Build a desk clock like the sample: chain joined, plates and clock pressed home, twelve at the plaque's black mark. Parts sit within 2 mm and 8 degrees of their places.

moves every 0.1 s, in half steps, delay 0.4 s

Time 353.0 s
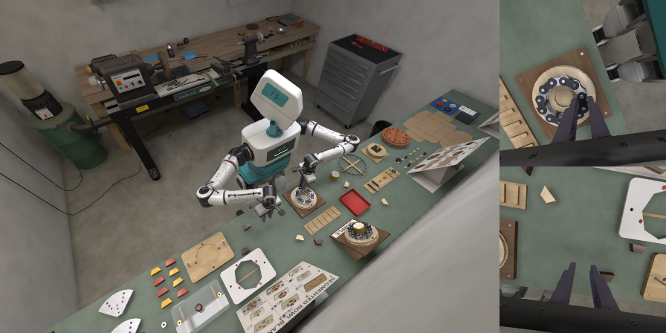C552 R519772372500600500415500447030e446720378 L581789431500600501469500595020e647727466

hold
L500500500
hold
hold
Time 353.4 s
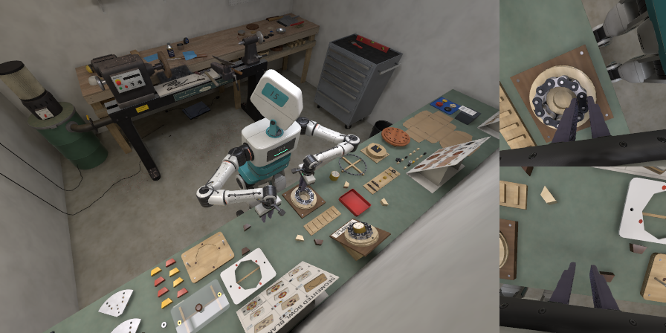C552 R519773372500600500415500447030e446720378 L581792431500600500469500595020e647727466

hold
L498502502
L498504502
L500504500
L500504500
L500504500
L500504500
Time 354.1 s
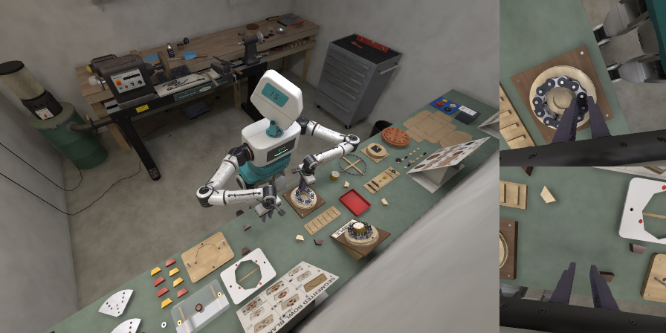C552 R519772372500600500415500447030e446720378 L581792431500600500469500595020e647727466

L500506500
hold
hold
hold
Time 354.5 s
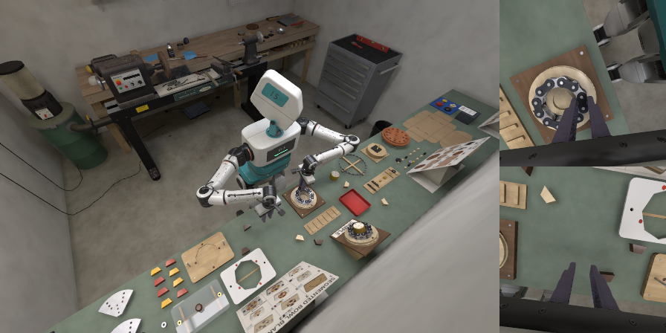C552 R519772372500600500415500447030e446720378 L581793431500600500469500595020e647727466

hold
L500500500500500500514
L500500500500500500505
hold
hold
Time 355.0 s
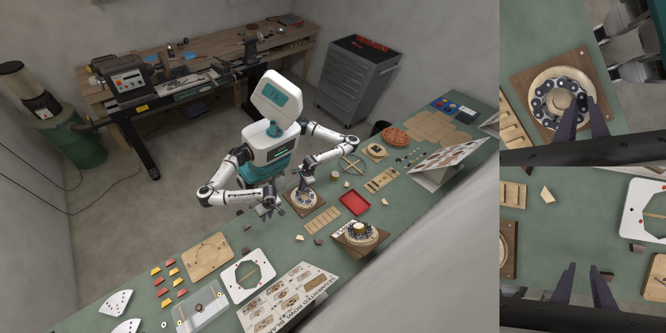C552 R519772372500600500415500447030e446720378 L581793431500600500469500595020e647728466

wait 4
L500500500500500500475
hold
hold
hold
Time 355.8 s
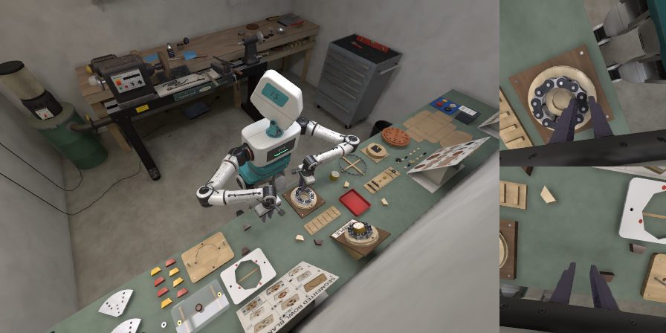C552 R519772372500600500415500447030e446720378 L581793431500600500469500595025e647728466

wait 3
L500502500
hold
hold
L500504500
L500506500
hold
hold
L500506500
L500508500
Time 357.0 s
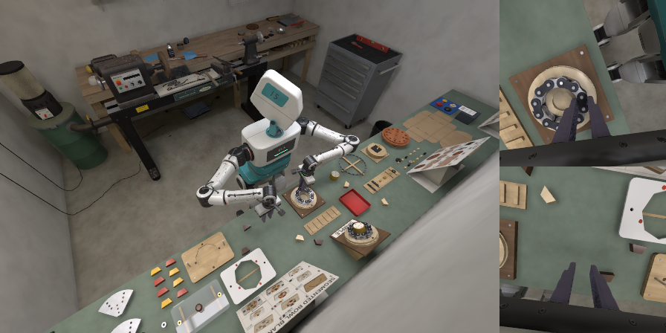C552 R519772372500600500415500447030e446720378 L581794431500600500469500595020e647728466

hold
hold
L500510500
L500514500
hold
hold
L500510500
L500508500
L500506500
L500502500
hold
L500500500
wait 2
L500498500
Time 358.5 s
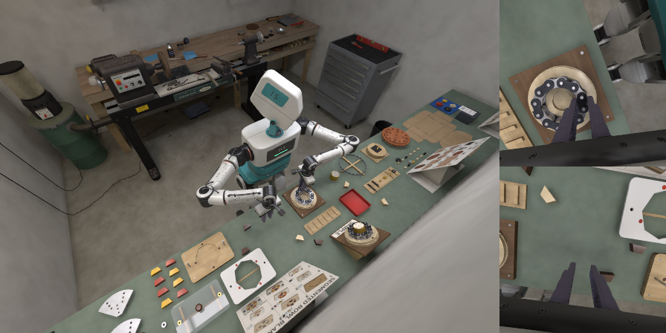C552 R519772372500600500415500447030e446720378 L581794431500600500469500595020e647728466

hold
hold
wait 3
L500498500
hold
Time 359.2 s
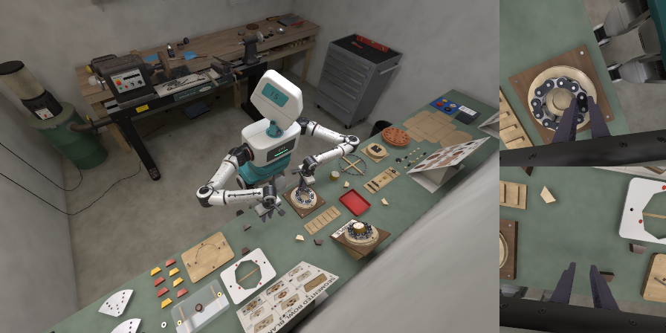C552 R519772372500600500415500447030e446720378 L581794431500600500469500595020e647728466

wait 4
L500496500
hold
hold
hold
L498500500
hold
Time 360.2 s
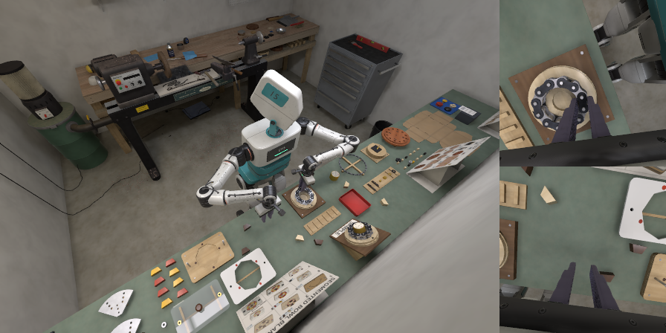C552 R519772372500600500415500447030e446720378 L581793431500600500469500595020e647728466

L500502500
L500502500
L500502500
hold
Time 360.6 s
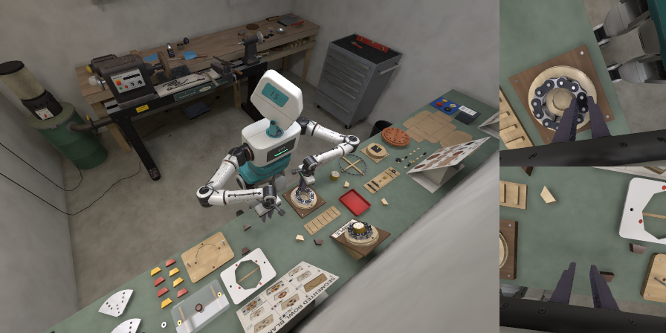C552 R519772372500600500415500447030e446720378 L581794431500600500469500595020e647728466

hold
L500502500500500500514
L500502500500500500508
hold
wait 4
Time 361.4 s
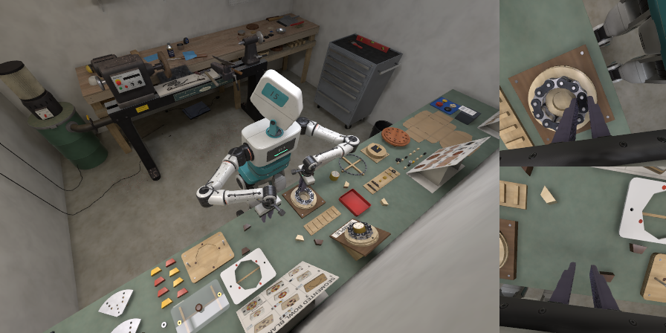C552 R519772372500600500415500447030e446720378 L581794431500600500469500595026e647728466

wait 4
L500502500
hold
hold
hold
L502490500500498500500
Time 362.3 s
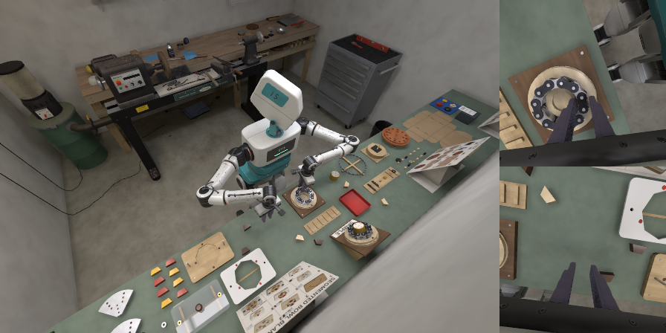C552 R519772372500600500415500447030e446720378 L581794431500600500469500595028e647728466

L504482499500494500500
L505480495500488500500
L507482491500484500500
L512488488500478500500
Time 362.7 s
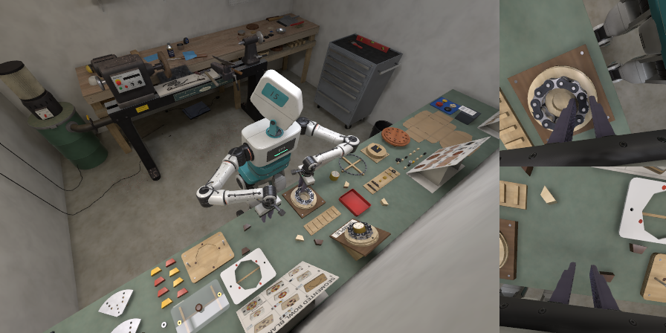C552 R519772372500600500415500447030e446720378 L581794431500600500469500595028e647728466

L516494488500472500500
L516498486500468500500
L516498486500468500500
L516498486500468500500
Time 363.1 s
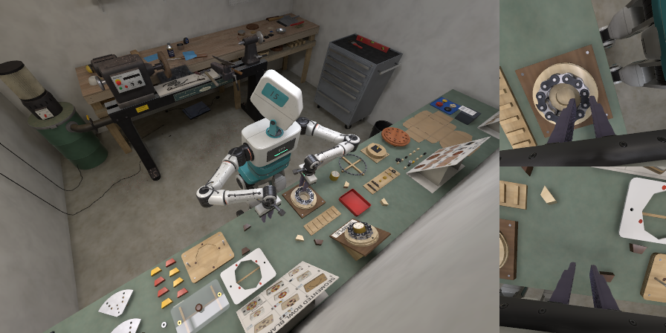C552 R519772372500600500415500447030e446720378 L582790430500600500460500592028e647726466

L516498486500468500500
L516500486500468498500
L516500486500468498500
L516498486500468500500
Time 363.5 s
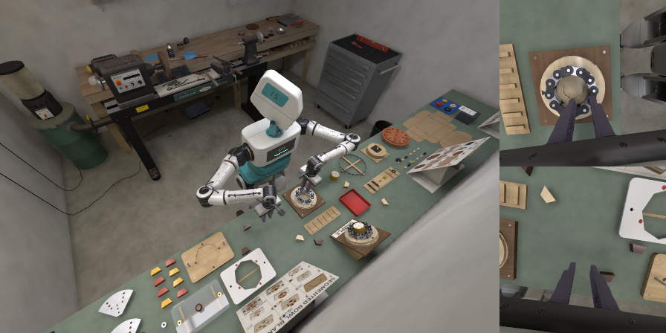C552 R519772372500600500415500447030e446720378 L586789426500600501437499577028e648726468

L518498485500468500500
L516500486500468500500
L516500486500468500500
L516500486500468500500
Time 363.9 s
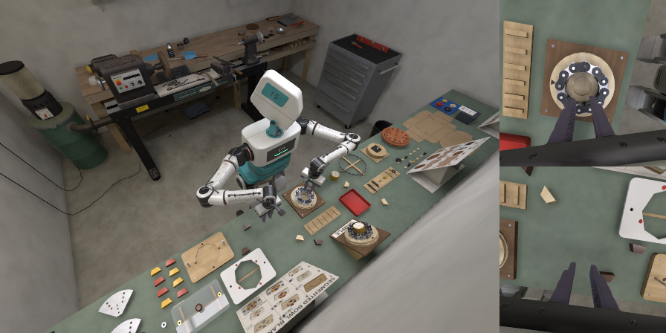C552 R519772372500600500415500447030e446720378 L590789423500600501420500559028e648726469

L516500486500468500500
L512504488500474500500
L509506491500480500500
L507508493500486500500
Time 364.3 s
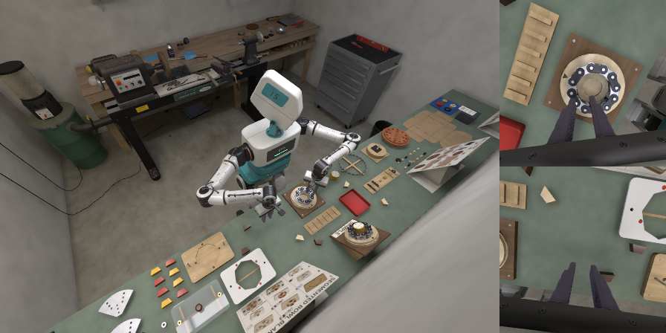C552 R519772372500600500415500447030e446720378 L593789420500600501407500538028e649726469

L503508495500492500500
L502504498
hold
L500500500
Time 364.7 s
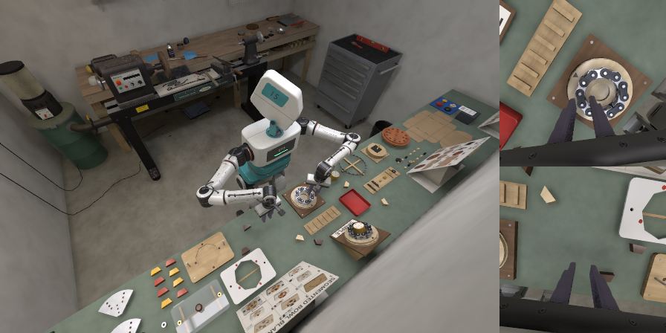C552 R519772372500600500415500447030e446720378 L595790418500600501402499522028e649727469

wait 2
L500506500
L500512500
L500514500
L500512500
hold
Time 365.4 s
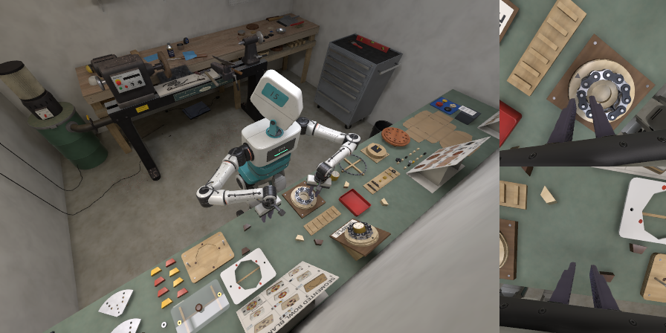C552 R519772372500600500415500447030e446720378 L596791418500600501402499521028e649727469

L500502500
hold
hold
L502500500500500500472
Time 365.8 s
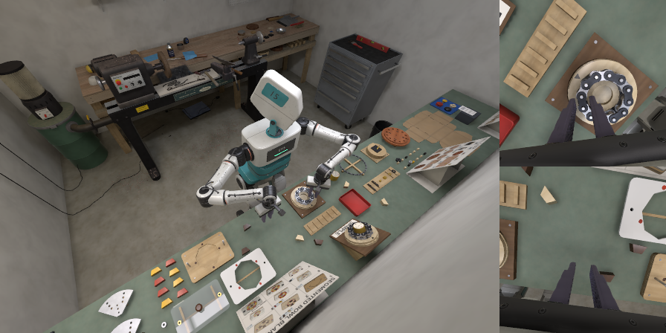C552 R519772372500600500415500447030e446720378 L596793418500600501402499521028e649728469

hold
hold
hold
hold
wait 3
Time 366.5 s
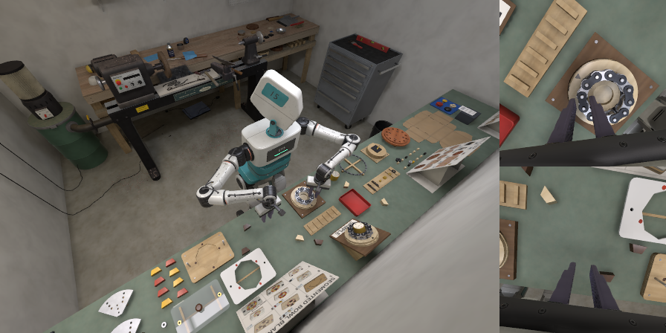C552 R519772372500600500415500447030e446720378 L596793418500600501402499521020e649728470

hold
hold
hold
hold
L500498500
hold
hold
hold
L500496500
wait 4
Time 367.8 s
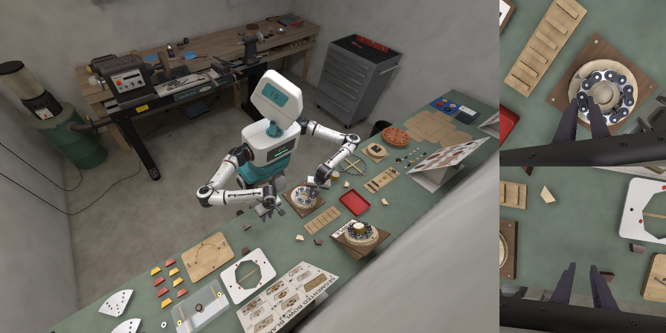C552 R519772372500600500415500447030e446720378 L596793418500600501402500521020e649728469

hold
L500496500
hold
hold
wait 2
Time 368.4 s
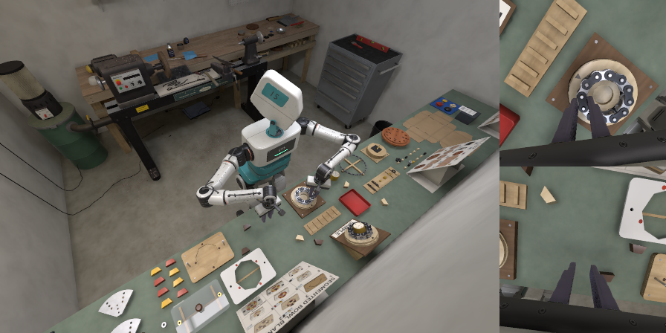C552 R519772372500600500415500447030e446720378 L596793418500600501402500521020e649728469

L500500500
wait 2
L500502500
L500504500
L500504500
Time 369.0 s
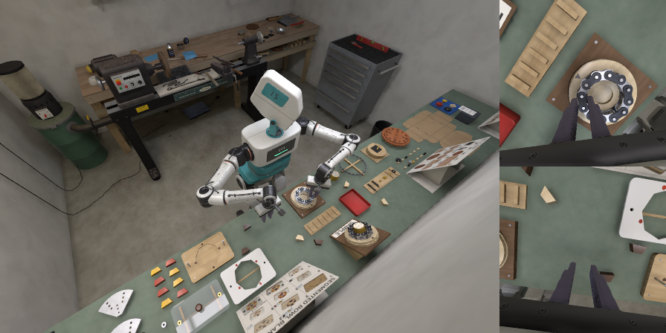C552 R519772372500600500415500447030e446720378 L596793418500600501402499521020e649728470

hold
hold
L500500500500500500515
L500500500500500500505
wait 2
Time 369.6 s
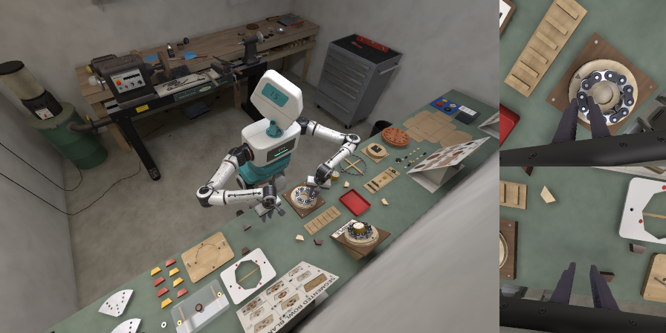C552 R519772372500600500415500447030e446720378 L596793417500600501402500521020e649728469

hold
hold
hold
L500502500
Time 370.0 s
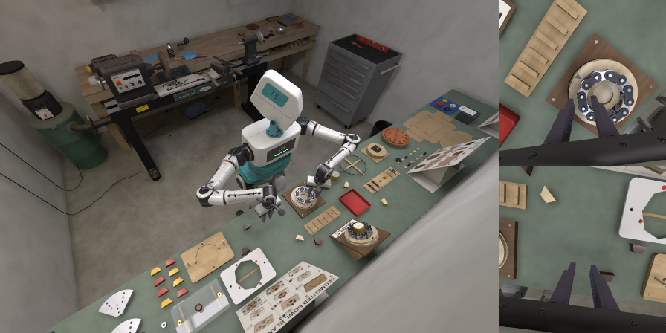C552 R519772372500600500415500447030e446720378 L596793417500600501402500521027e649728469

L500504500
hold
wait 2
L500500500500500500475
hold
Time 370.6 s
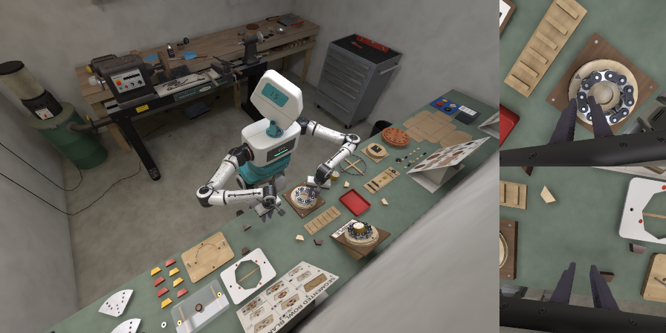C552 R519772372500600500415500447030e446720378 L596794417500600501402500521025e649729469

hold
hold
hold
hold
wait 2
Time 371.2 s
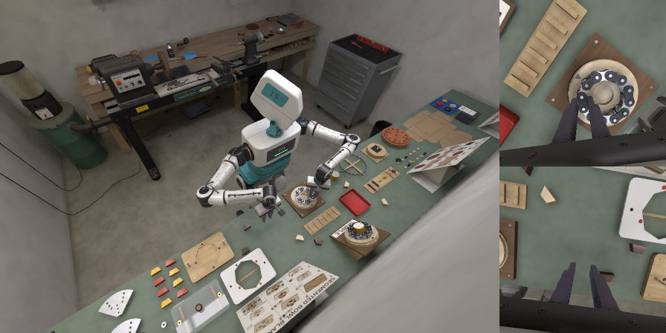C552 R519772372500600500415500447030e446720378 L596794417500600501402500521020e649729469

L500498500
L500496500
L500494500
L500494500
L500494500
L500494500
L500492500
L500488500
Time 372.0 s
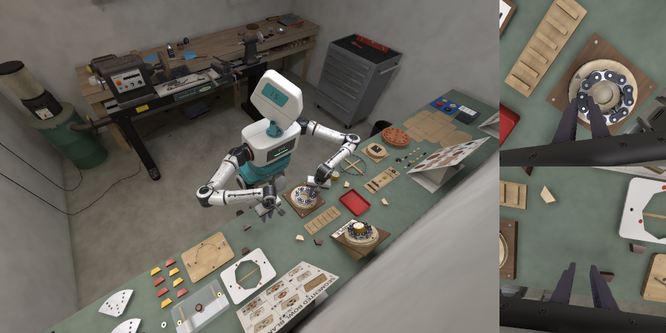C552 R519772372500600500415500447030e446720378 L596793417500600501402500521020e649728470

L500480500e500484502
L500476500
L500474500
L500476500
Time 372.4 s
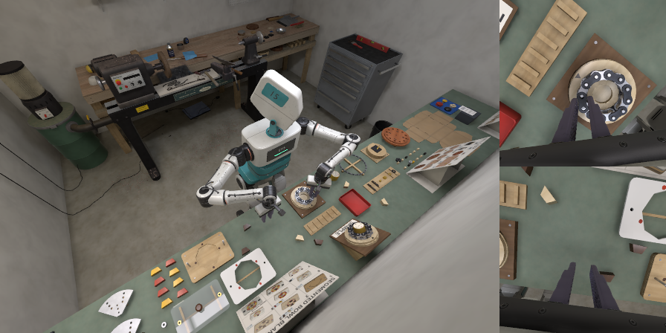C552 R519772372500600500415500447030e446720378 L596791418500600501402500521020e649727470

L500486500
hold
L500508500
L500518500
